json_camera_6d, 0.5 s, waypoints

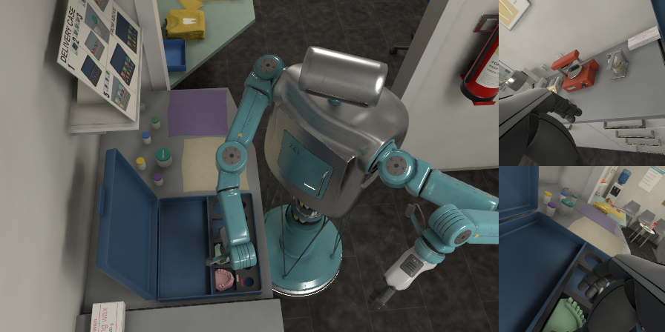R -90 266 1475, -25 54 81, -6 -84 54, 65, tips 15 6 124, 21 87 126, 4 86 125. L 326 279 1065, -4 54 84, 71 -58 40, 96, tips 15 12 123, 21 -106 124, 4 -106 125. Base. Camera 1454, 4 -54 -84
{"right": {"position": [-0.090, 0.266, 1.475], "rotation": [-0.966, -0.087, -0.242, -0.060, -0.839, 0.540], "gripper": 0.065, "thumb": [0.015, 0.006, 0.124], "index": [0.021, 0.087, 0.126], "middle": [0.004, 0.086, 0.125]}, "left": {"position": [0.326, 0.279, 1.065], "rotation": [-0.704, -0.612, 0.359, 0.709, -0.580, 0.402], "gripper": 0.096, "thumb": [0.015, 0.012, 0.123], "index": [0.021, -0.106, 0.124], "middle": [0.004, -0.106, 0.125]}, "base": [0.000, 0.000, 0.000]}

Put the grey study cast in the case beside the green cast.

{"right": {"position": [-0.107, 0.217, 1.464], "rotation": [-0.962, 0.033, -0.270, -0.175, -0.833, 0.525], "gripper": 0.064, "thumb": [0.015, 0.007, 0.124], "index": [0.021, 0.086, 0.126], "middle": [0.004, 0.086, 0.125]}, "left": {"position": [0.326, 0.279, 1.065], "rotation": [-0.705, -0.612, 0.360, 0.709, -0.580, 0.402], "gripper": 0.096, "thumb": [0.015, 0.012, 0.123], "index": [0.021, -0.106, 0.124], "middle": [0.004, -0.106, 0.125]}, "base": [0.000, 0.000, 0.000]}
